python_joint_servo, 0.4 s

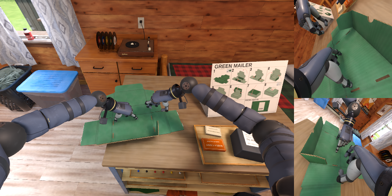R joints 43 45 -49 93 85 -58 -39, 544 -158 88, 6 12 -99, 39 91 13, 30, tips 16 16 107, 16 78 108, 6 43 75, -10 41 66, -21 39 59. L joints 70 19 -95 66 107 -43 -62, 572 1 13, 12 -1 -99, 5 100 0, 72, tips 13 13 122, 16 -105 124, 7 -43 74, -10 -40 66, -22 -39 59. Torso joints 759. Base. Head -12 46. Camera 123 -16 632, 68 -15 -72, -22 -98 0
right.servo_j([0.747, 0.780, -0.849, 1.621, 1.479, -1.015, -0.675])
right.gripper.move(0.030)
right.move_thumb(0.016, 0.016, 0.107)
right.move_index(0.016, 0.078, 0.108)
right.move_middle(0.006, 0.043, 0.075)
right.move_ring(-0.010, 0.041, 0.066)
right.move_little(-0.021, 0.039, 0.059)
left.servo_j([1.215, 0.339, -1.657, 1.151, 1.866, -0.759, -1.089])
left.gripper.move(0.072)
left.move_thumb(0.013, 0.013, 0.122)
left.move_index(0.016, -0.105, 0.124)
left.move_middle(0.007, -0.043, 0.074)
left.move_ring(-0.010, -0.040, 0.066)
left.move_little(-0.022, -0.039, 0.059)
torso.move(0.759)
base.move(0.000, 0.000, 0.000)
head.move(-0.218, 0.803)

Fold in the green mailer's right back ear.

right.servo_j([0.826, 0.634, -0.843, 1.209, 1.541, -1.058, -0.945])
right.move_middle(0.006, 0.044, 0.075)
right.move_ring(-0.010, 0.041, 0.065)
right.move_little(-0.021, 0.040, 0.059)
left.servo_j([1.207, 0.366, -1.722, 1.234, 1.715, -0.614, -1.015])
left.gripper.move(0.056)
left.move_thumb(0.011, 0.007, 0.123)
left.move_index(0.018, -0.092, 0.128)
left.move_ring(-0.010, -0.040, 0.065)
left.move_little(-0.021, -0.039, 0.060)
torso.move(0.758)
